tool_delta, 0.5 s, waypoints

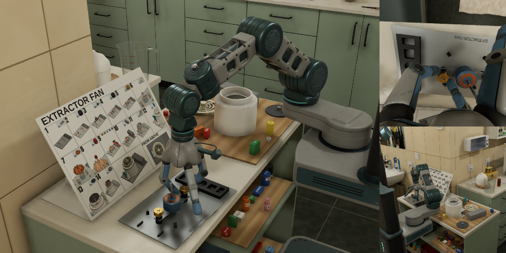R -26 748 1036, 0 100 0, -96 0 -28, 25, tips 0 -20 158, 127 0 135, 0 24 159, -128 0 134. Base. Camera 797, -1 47 88, 100 1 0

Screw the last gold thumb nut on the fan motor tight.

R499500500500500504480t500504498i501500499m500487497r499500499 B500500500
